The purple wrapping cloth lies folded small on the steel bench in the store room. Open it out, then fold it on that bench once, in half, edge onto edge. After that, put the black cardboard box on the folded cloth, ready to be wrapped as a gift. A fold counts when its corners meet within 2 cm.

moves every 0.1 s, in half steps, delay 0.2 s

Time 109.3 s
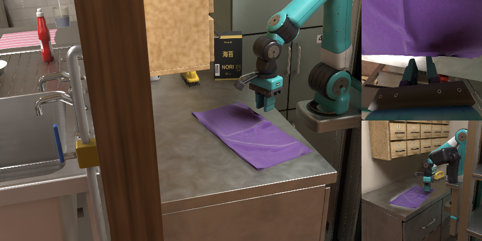C527 R556663583500600499442501582022e613563600

R464510594503526500500
R468516583503524500500
R475524563503520500500
R484528543501516502500
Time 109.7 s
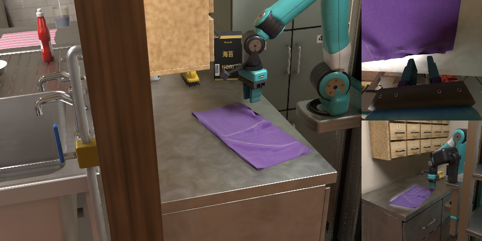C527 R548665605500600499461501592026e606563601

R491520521
R498508507500502500500
hold
hold
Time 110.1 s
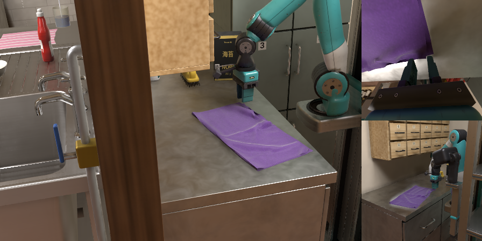C527 R546669611500600500468500595026e601564603

R500498500500462500500
R498498501500426500500
R498500501500408500500
R500500500500408500500
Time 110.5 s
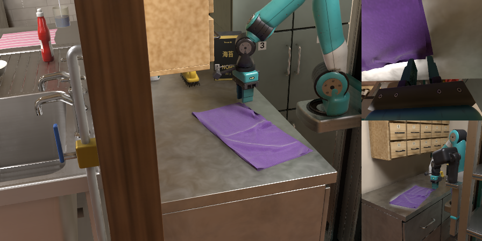C527 R546669611500600500444501583026e601564603

R502500499500410500500
R500500500500408500500
R500500500500406500500
R500500500500412500497
